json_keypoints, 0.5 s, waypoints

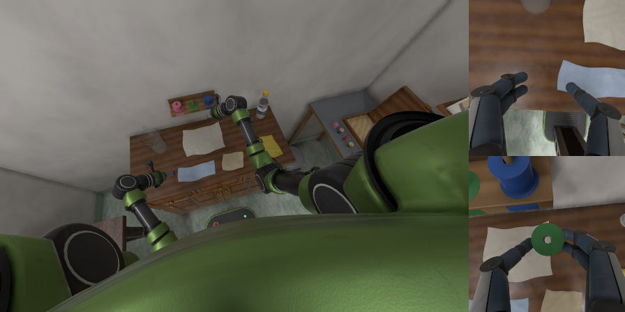R 677 -87 338, 54 -1 -84, 0 -100 1, 39, tips 0 -27 145, 12 30 147, -12 28 146. L 430 270 265, 42 0 -91, 0 -100 0, 60, tips 0 39 145, 12 -38 146, -12 -38 146. Base. Camera 91 -16 1052, 40 -11 -91, -27 -96 0
{"right": {"points": [612.3, -86.1, 439.1, 677.6, -57.4, 338.1, 677.4, -116.5, 338.5], "thumb": [0.0, -27.5, 144.7], "index": [11.5, 29.7, 146.5], "middle": [-11.5, 27.6, 146.2]}, "left": {"points": [379.1, 269.9, 373.5, 429.8, 229.6, 264.8, 430.0, 309.6, 264.7], "thumb": [0.0, 39.2, 145.2], "index": [11.5, -37.9, 146.4], "middle": [-11.5, -37.9, 146.4]}, "base": [0.0, 0.0, 0.000]}

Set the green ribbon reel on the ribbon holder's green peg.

{"right": {"points": [636.4, 35.1, 531.3, 701.5, 56.9, 430.5, 701.5, 12.6, 430.6], "thumb": [0.0, -13.2, 141.0], "index": [11.5, 16.7, 143.5], "middle": [-11.5, 17.0, 143.3]}, "left": {"points": [379.3, 270.3, 373.3, 430.0, 229.8, 264.7, 430.2, 310.2, 264.6], "thumb": [0.0, 39.7, 145.0], "index": [11.5, -38.2, 146.4], "middle": [-11.5, -38.2, 146.4]}, "base": [0.0, -0.1, 0.000]}
